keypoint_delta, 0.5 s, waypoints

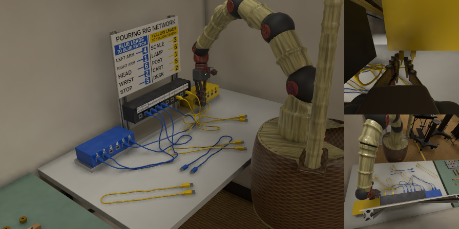R 113 798 1741, 0 99 -14, 64 11 76, 14. Base. Camera 864, -2 44 90, 100 6 0

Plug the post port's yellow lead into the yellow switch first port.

R500499500503501505495500496 B500500500
